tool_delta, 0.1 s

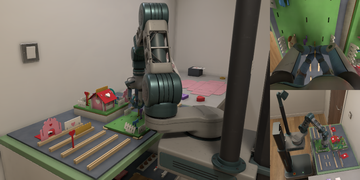R 16 387 1080, -1 100 1, -19 -1 98, 3, tips 0 -11 157, 12 0 156, 0 11 158, -12 0 156. Base. Camera 470, 0 27 96, 100 0 0

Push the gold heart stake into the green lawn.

R500500500500500500497t500506497i490500495m500489494r509500495 B500500500
